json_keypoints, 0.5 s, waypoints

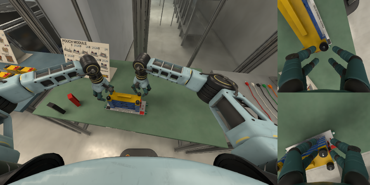R 478 -14 139, 0 0 -100, -53 -85 0, 33, tips 19 -25 131, 19 25 131, -19 25 131, -19 -24 131. L 444 204 151, 0 0 -100, -82 57 0, 40, tips 19 29 130, 19 -27 131, -19 -21 131, -19 21 131. Base. Head 0 54. Camera 127 1 622, 58 0 -81, 0 -100 0
{"right": {"points": [477.8, -13.5, 259.4, 491.8, 8.7, 139.3, 463.8, -36.3, 139.4], "thumb": [18.6, -24.6, 131.2], "index": [18.6, 24.6, 131.0], "middle": [-18.6, 25.0, 131.0], "ring": [-18.6, -24.3, 131.1]}, "left": {"points": [443.5, 204.5, 271.1, 419.3, 221.2, 151.0, 468.3, 187.3, 151.2], "thumb": [18.8, 28.9, 130.4], "index": [18.6, -26.8, 130.8], "middle": [-18.6, -20.7, 130.9], "ring": [-18.6, 20.7, 131.5]}, "base": [0.0, 0.0, 0.000], "head": [0.002, 0.950]}

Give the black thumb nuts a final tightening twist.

{"right": {"points": [478.1, -12.9, 259.4, 492.1, 9.3, 139.3, 464.0, -35.8, 139.4], "thumb": [18.6, -24.3, 131.5], "index": [18.6, 24.4, 131.4], "middle": [-18.6, 25.1, 131.1], "ring": [-18.6, -24.2, 131.2]}, "left": {"points": [428.2, 207.0, 272.4, 401.9, 202.2, 152.4, 454.3, 211.5, 152.4], "thumb": [18.8, 24.4, 130.4], "index": [18.6, -25.4, 130.8], "middle": [-18.6, -23.6, 130.7], "ring": [-18.6, 24.3, 131.3]}, "base": [0.2, 0.2, 0.000]}
